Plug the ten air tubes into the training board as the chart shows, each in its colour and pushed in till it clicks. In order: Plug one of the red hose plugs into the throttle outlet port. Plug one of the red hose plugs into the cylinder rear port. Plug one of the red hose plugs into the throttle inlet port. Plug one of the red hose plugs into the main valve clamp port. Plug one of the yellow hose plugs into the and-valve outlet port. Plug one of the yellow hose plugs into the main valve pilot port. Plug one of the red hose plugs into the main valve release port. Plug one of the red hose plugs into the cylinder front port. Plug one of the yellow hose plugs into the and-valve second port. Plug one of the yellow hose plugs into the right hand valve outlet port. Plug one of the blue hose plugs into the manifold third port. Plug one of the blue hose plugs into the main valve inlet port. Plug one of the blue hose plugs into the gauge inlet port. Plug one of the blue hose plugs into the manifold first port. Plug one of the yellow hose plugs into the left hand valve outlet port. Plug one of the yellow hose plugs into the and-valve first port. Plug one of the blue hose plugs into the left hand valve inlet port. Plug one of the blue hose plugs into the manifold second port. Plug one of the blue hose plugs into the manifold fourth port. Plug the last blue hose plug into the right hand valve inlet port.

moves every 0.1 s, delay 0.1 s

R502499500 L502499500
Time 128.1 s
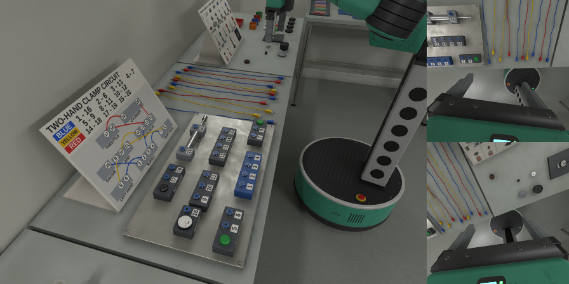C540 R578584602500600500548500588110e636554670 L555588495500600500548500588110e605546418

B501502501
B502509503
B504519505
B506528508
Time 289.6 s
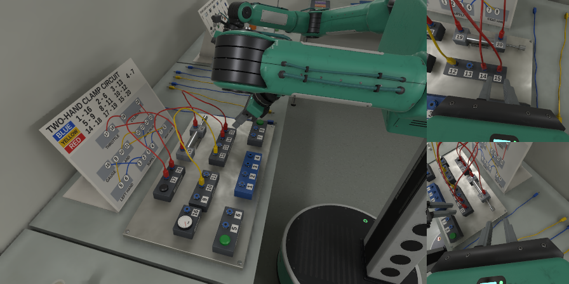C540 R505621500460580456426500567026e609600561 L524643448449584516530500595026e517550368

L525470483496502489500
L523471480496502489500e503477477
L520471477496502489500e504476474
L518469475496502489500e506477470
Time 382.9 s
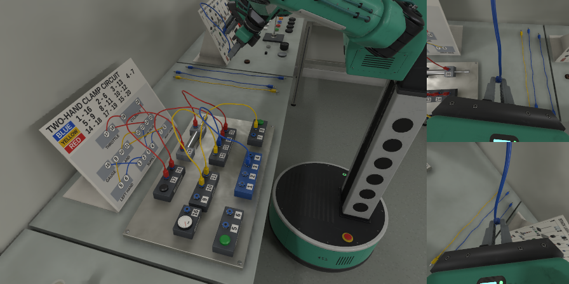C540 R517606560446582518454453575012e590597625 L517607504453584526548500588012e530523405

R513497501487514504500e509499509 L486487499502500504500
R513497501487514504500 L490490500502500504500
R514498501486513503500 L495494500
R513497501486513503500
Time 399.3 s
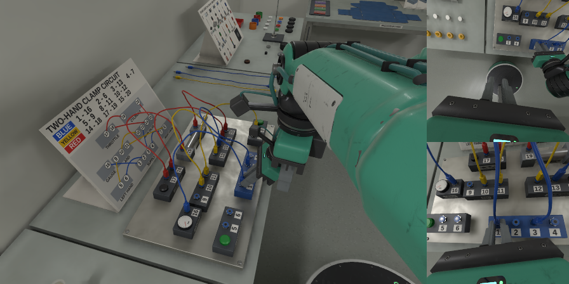C540 R524654389443582508515500599012e606630459 L534595336499600500537500593018e536517246

hold
R500497501501500502514
R500498501501500502510
hold
R502499500
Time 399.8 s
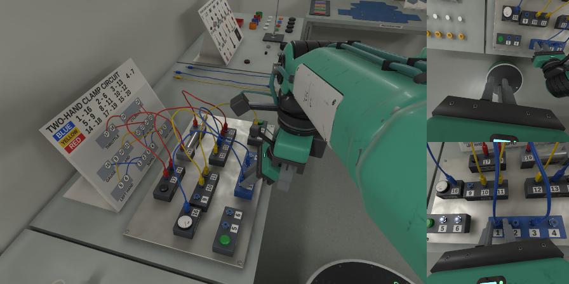C540 R523653390442581509514500599022e607630460 L534595336499600500537500593018e536517246

R508495498
R515490496
R519480498
R518470503500499500500e498490510
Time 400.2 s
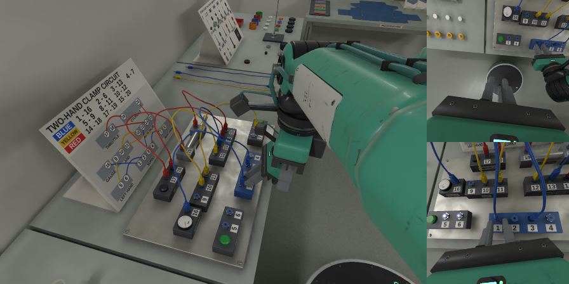C540 R528649389442581509514500599022e607630460 L534595336499600500537500593018e536517246

R514463512500497500500
R511462519500496500500
R509463523500496500500
R509465525500497500500
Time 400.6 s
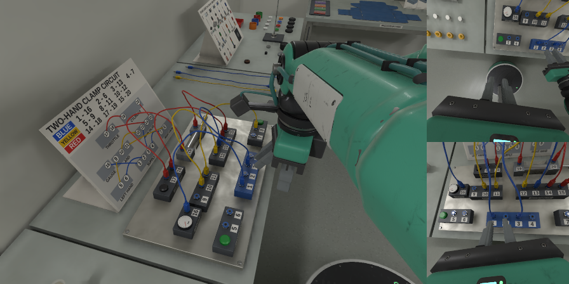C540 R533634396441580506510500600022e608623468 L534595336499600500537500593018e536517246

R509467528500497500500
R509468530501497501500
R509470531501498501500e516476526
R509472530500498500500
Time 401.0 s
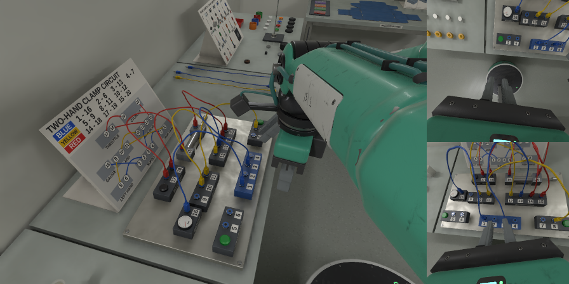C540 R537621408440580504506499600022e614614478 L534595336499600500537500593018e536517246

R508477525500498500500
R506482517
R503490509
hold
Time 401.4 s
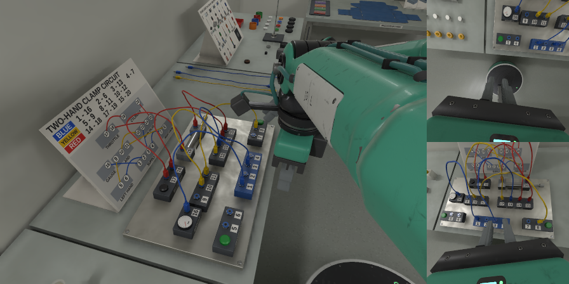C540 R539614416440580503504499600022e619608484 L534595336499600500537500593018e536517246

hold
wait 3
B500499500
R501499499 B502494500
B503487500
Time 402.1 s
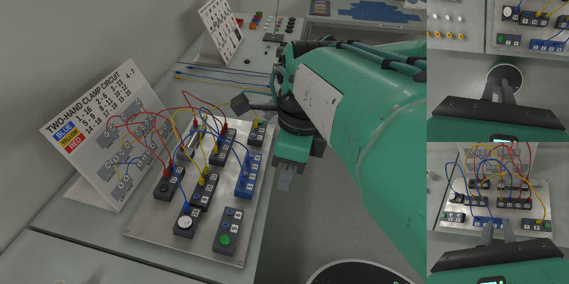C540 R539614416440580503504499600022e619608485 L534595336499600500537500593018e536517247

B505480500
B507474500
B509468500
B510461500
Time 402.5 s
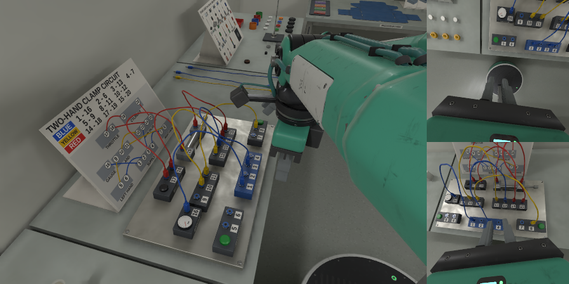C540 R539614425440580503504499600022e619608496 L535595345499600500537500593018e536517257

B511455500
B513450500
B514445499
B516441499
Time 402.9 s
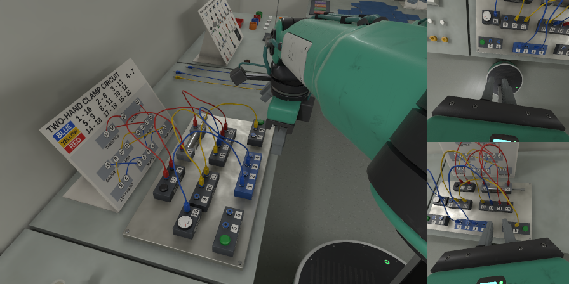C540 R540614445440580503504499600022e620608517 L536595365499600500537500593018e537517278

B516437500
B517434500
B518431499
B519429499
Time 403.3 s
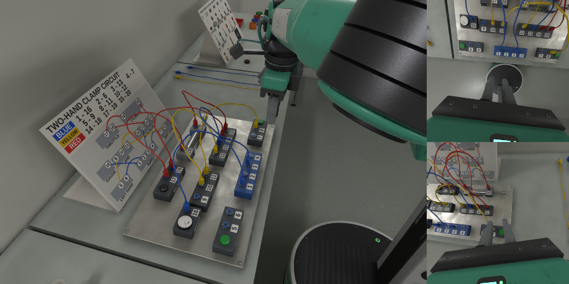C540 R541614473440580503504499600022e622608545 L537595393499600500537500593018e538517307

B519427500
B519426500
B519426499
B519427499
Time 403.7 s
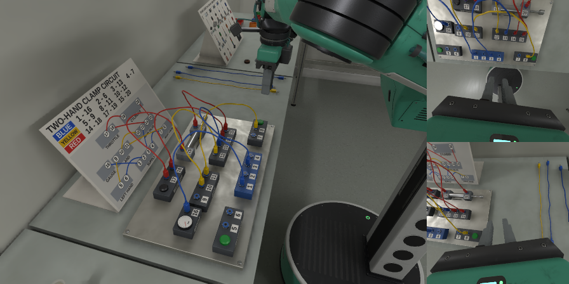C540 R543614504440580503504499600022e623608576 L538595425499600500538500593018e539517338

B519428500
B518430500
B518432499
B517436499
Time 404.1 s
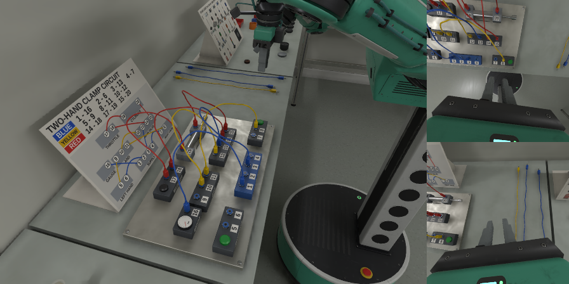C540 R544614535440580503504499600022e625608607 L539595456499600500538500593018e541517369

B516439500
B514443500
B513448500
B512454499
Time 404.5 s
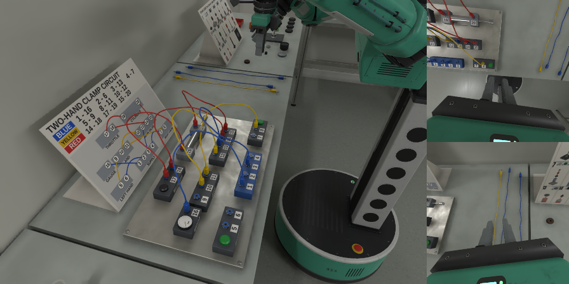C540 R546614561440580503504500600022e626608632 L541595482499600500538500593018e542517394

B511459499
B510464500
B508471500
B506478500
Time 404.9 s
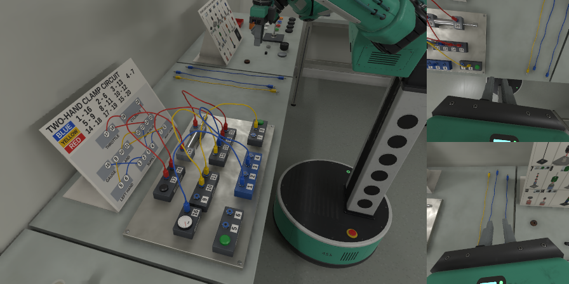C540 R546614579440580503504500600022e627608647 L541595499499600500538500593018e542517410

B504484500
B502491500
hold
hold
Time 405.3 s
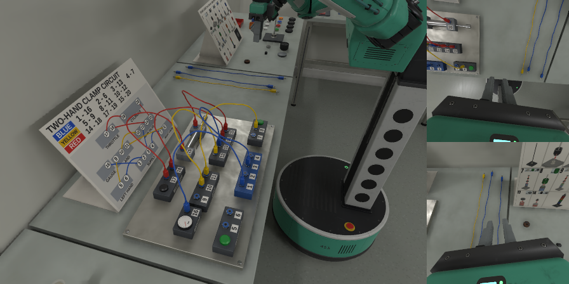C540 R547614585440580503505500600022e627608652 L542595505499600500538500593018e543517414

hold
hold
hold
hold
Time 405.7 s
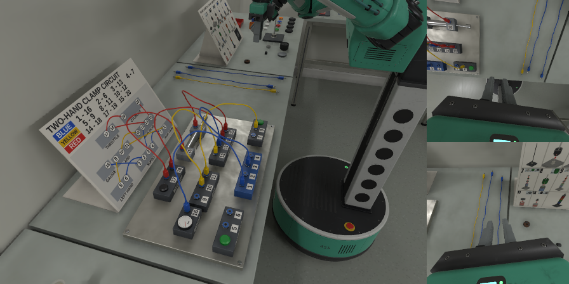C540 R547614584440580503505499600022e627608652 L542595504499600500538500593018e543517414

hold
hold
R498499499503497500500
R494499499506494499504
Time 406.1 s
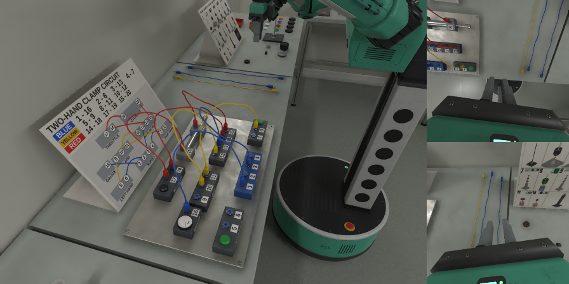C540 R546614584440580504503498600022e627608652 L542595504499600500538500593018e543517414

R489499498510491498500
R486498498512488498500
R485498498513487498500
R485498499514486498500
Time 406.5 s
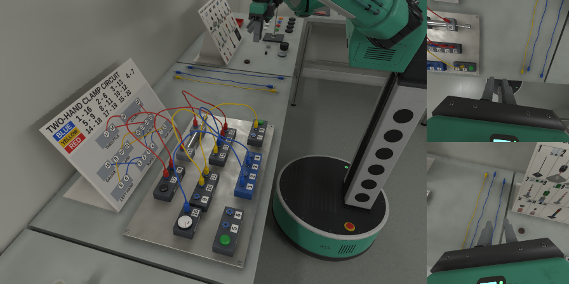C540 R541614584442581507487482598026e621605651 L542595504499600500538500593018e543517414

R485497499514486498500
R485497499514487498500
R486497498514487498500
R486498498514487498500
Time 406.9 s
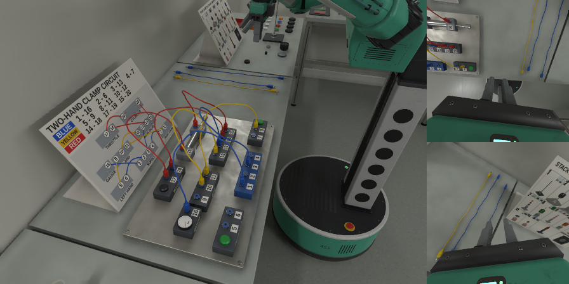C540 R534613583442581512468464588026e614600649 L542595504499600500538500593018e543517414

R485498499513486497500
R485497498513486497505 L502500500
R485497498514487498500 L504504500499500498500
R485498499514487498500 L507509500499500496505
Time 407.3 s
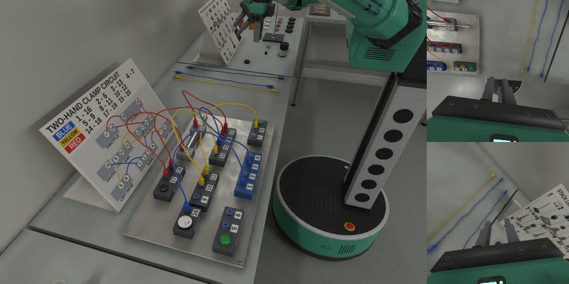C540 R527612583443580517450450571031e608596647 L542596505500600500538500592018e542517415

R485498499513486498500 L510514502498499494500
R485498498513486498500 L514518503497499492500
R485497498514487498500 L516520504497499492500
R485497498514487498500 L517521505497499491500
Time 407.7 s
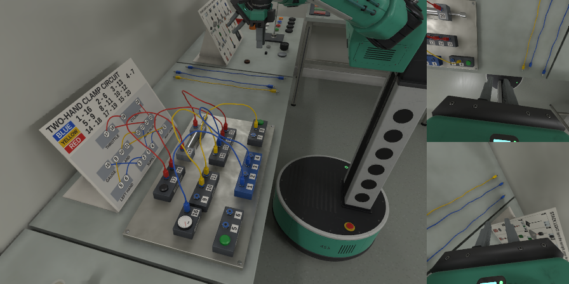C540 R521612582442578521437440548031e603591645 L547603506510599496537500593023e539521419

R484497498513486498500 L516520506497499491500
R484497498513486498500 L515520506497499491500e489512518
R484497499514487498500 L514520506497499491505
R484497498514487498504 L514519507497499491503
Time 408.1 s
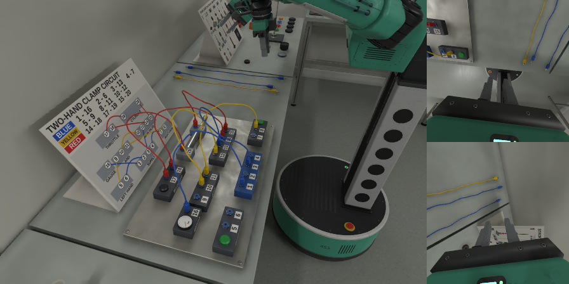C540 R513611581440576525427435522031e598586643 L553612508523597492535500594028e534526426

R484497498514487498500 L514519507497499491500
R484497499513486498500 L515520507497499491500
R484497498513486498500 L515520508497499491500
R485497498514487498500 L515519510497499491503
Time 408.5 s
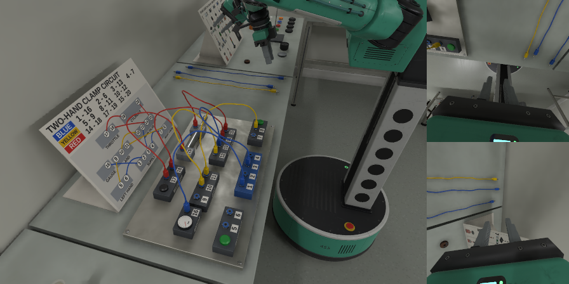C540 R506610581437573527423436495035e594581641 L559620512536592488534499594026e530534433

R485497498514487498500 L513518510498499491500e492519520
R486497498513486498500 L512518510498499491500
R485497498513486498500 L511518510497499491500
R485497498514486498500 L511518511497499491503
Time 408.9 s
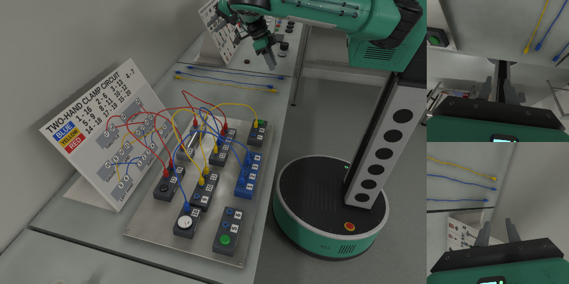C540 R499610580434569528425442467035e591577639 L563628516548586484533499595029e527542441

R484497498514487498500 L510517511497499492500
R484496497513487498504 L510517511497499491500
R485497497513487497500e492487494 L510517512497499491500
R484497498514486498500 L509517512497499491503e497524518
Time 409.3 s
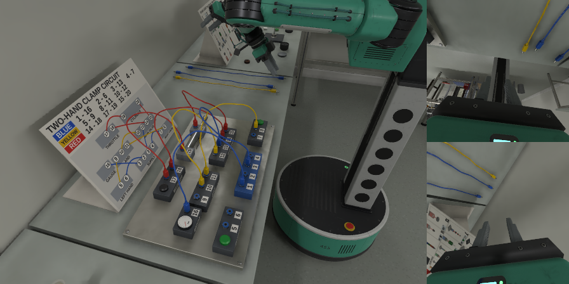C540 R492609579431566529432454443039e588572637 L567636521559578481531499595032e525552448

R484497498514486498500 L508516513497499491500e499523520
R485497497514486498500 L507516513497499492500
R485499497513487497500 L507518514497499493500
R483495498513487498500 L507516515498499493503
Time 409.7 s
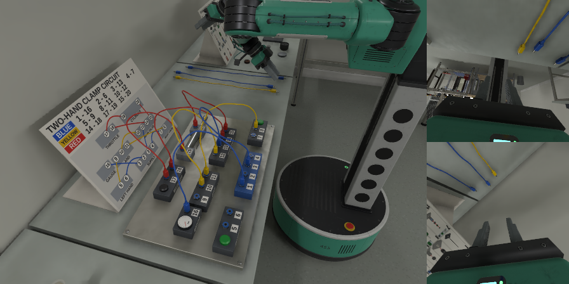C540 R485608579427563528444470423039e585568634 L570643527569570479530500595035e524562456

R484497497514486498500 L507518515499499494500
R485497497514486498500 L507517516499500495500
R485497497513487498500 L507516516498500495500
R485497497513487498500 L507514516498499495500
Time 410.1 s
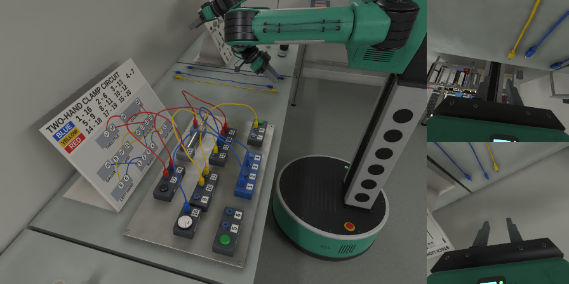C540 R478607578424560525460488409039e583564632 L572650533574563477529500596038e525572464

R488498497511489498500 L506511513499499496500e505515517
R492497497508492499500 L505508509499499497505
R497497498504496500500 L503504504
L502502501500500500500
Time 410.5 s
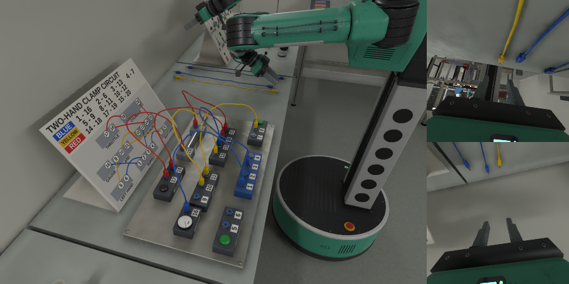C540 R474607577422559523471500404039e581561630 L574654538578558477528500596043e527576469

L501499500501500500497
R501498500500500500500
L501499499500500500500
hold
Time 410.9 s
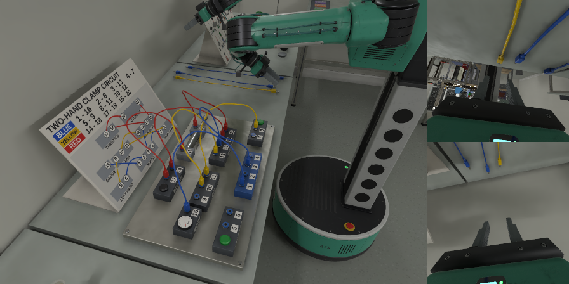C540 R474607577422559523471500404039e581561630 L574654538578559477528500596040e527577469

hold
L499502499500500501482
L498505499
L498508499500501500500
L498510499
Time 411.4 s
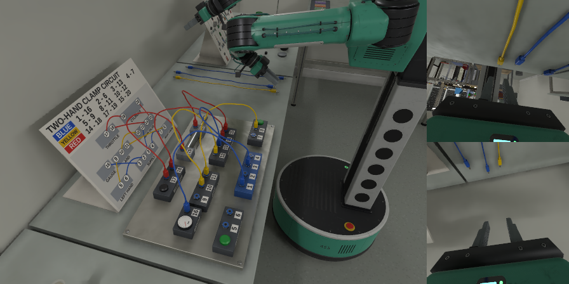C540 R474607577422559523471500404039e581561630 L573656538577559477528500596022e527578470

L498511500
L499512500
R501499499 L500513500
L500512499500500501500
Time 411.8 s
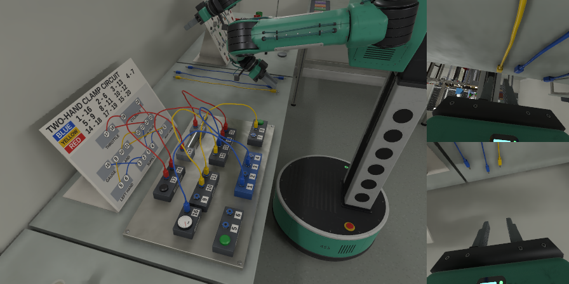C540 R474607577422559523471500404039e581561630 L573661538577559476529500596022e528582471

L500510499
L501508499
L502506500e502503505
L502504500
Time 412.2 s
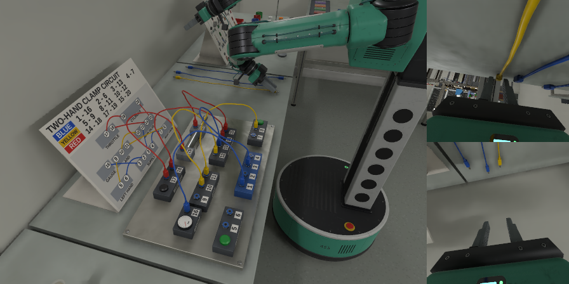C540 R474607577422559523471500404039e581561630 L572665538577559476529500596022e529584472

hold
hold
hold
hold
L500500499500500500478
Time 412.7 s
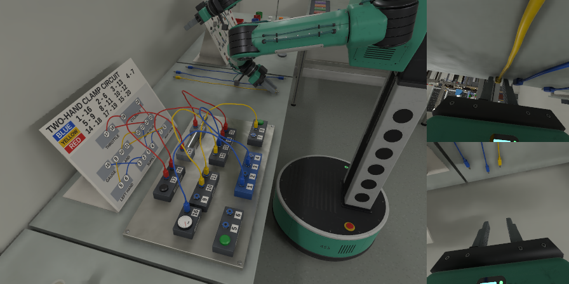C540 R474607577422559523471500404039e581561630 L573666538577559476529500596022e529583472

hold
hold
hold
hold
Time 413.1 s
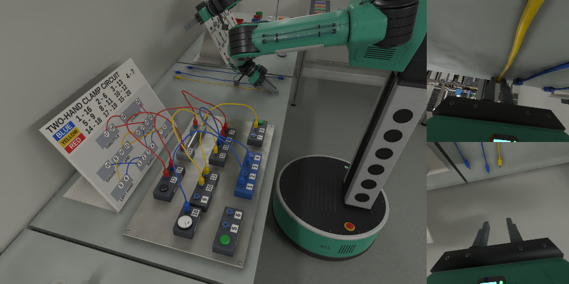C540 R474607577422559523471500404039e581561630 L573666538577559476529500596012e529584472

hold
L501492497501501503500
L502484496502501506500
L502477495504501510500
L503478493505502513500
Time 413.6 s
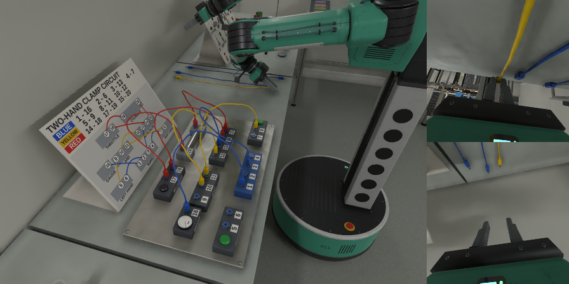C540 R474607577422559523471500404039e581561630 L573661537572566477530500595012e527577469

L503482492506502515500e494464491
R501501499500500500505e499502498 L503487492506502515500e497466494
R500508498 L501489492506502515500e498469494
R499516496500501500500 L500490492506502515500e500469497
